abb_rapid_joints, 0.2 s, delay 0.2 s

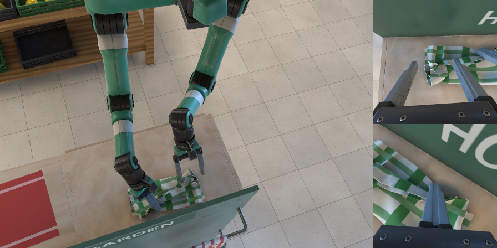R joints 7 22 77 -157 71 -41, 501 -167 1157, 50 31 -81, 53 -84 0, 0. L joints -38 30 91 157 97 38, 442 -27 1256, 53 8 -85, 14 -99 0, 70. Torso joints 621. Base. Camera 810 -250 2488, -41 19 -89, 27 96 8
T_ROB_R: MoveAbsJ [6.6,22.1,77.1,-157.0,71.1,-40.9], vmax, fine, tool0;
T_ROB_R: g_MoveTo 0.0;
T_ROB_L: MoveAbsJ [-38.0,29.8,91.0,157.1,96.8,38.4], vmax, fine, tool0;
T_ROB_L: g_MoveTo 70.2;
Set_torso [620.7];
Set_base [0.0,0.0,0.0];

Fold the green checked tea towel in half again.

T_ROB_R: MoveAbsJ [6.5,22.9,77.8,-157.4,72.6,-40.2], vmax, fine, tool0;
T_ROB_R: g_MoveTo 0.5;
T_ROB_L: MoveAbsJ [-39.7,29.6,90.5,155.9,95.7,32.2], vmax, fine, tool0;
T_ROB_L: g_MoveTo 65.3;
Set_base [0.0,0.2,0.0];
